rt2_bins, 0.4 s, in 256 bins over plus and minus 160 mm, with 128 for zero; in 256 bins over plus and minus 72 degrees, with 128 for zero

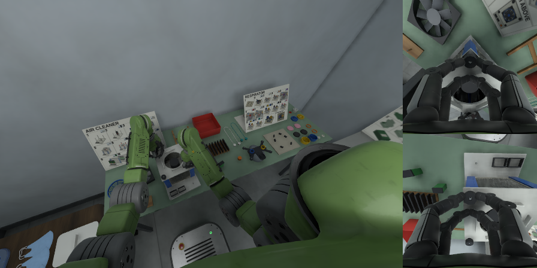R 462 -97 172, 7 1 -100, -13 99 0, 15, tips 19 -15 145, 18 17 145, -18 3 145, -18 -6 145. L 580 63 173, -5 -6 -100, 76 -64 0, 16, tips 20 16 145, 18 -16 146, -18 -5 145, -18 4 146. Base. Head -21 52. Camera 103 -27 885, 58 -22 -78, -35 -94 0

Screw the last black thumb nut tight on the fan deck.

0 128 128 128 128 128 128 254 128 128 128 128 128 128 128 128 128 128 128 128 126 130 128 129 128 104 253 128 128 128 128 128 127 128 128 128 128 128 128 128 128 128 128 128
